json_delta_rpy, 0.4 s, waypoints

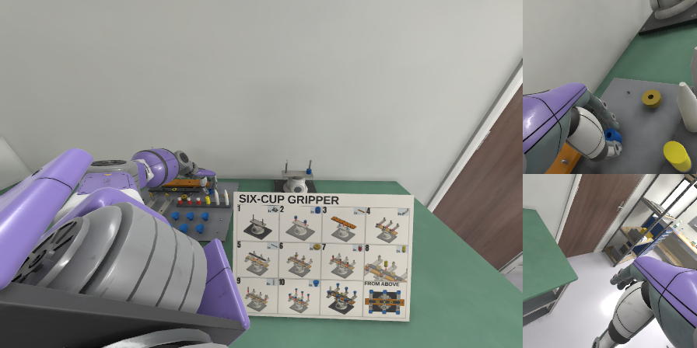R 422 -224 475, 0 0 -100, 100 0 0, 96, tips 15 -12 123, 21 106 124, 4 106 125, -13 107 122. L 210 773 27, 2 2 -100, -88 -47 -3, 16, tips 15 -31 125, 24 -61 126, 6 -63 126, -10 -40 66. Base. Head 63 32. Camera 126 80 518, 39 76 -52, 89 -45 0

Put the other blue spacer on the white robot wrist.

{"right": {"position": {"x": 0.3, "y": 0.3, "z": -0.7}, "rotation": {"roll": 0.1, "pitch": 0.0, "yaw": 0.0}}, "left": {"position": {"x": 1.8, "y": -0.9, "z": 12.0}, "rotation": {"roll": 0.1, "pitch": 0.1, "yaw": -0.5}, "grip": 0.00, "thumb": {"thumb_x": 1.2, "thumb_y": -16.7, "thumb_z": -5.3}, "index": {"index_x": -1.0, "index_y": 6.5, "index_z": -2.4}, "middle": {"middle_x": 0.0, "middle_y": 8.0, "middle_z": -3.0}, "ring": {"ring_x": 0.0, "ring_y": -0.1, "ring_z": -4.8}}, "base": {"forward": -0.1, "left": 0.0, "turn_left": 0.0}, "head": {"pan": -0.1, "tilt": 0.0}}
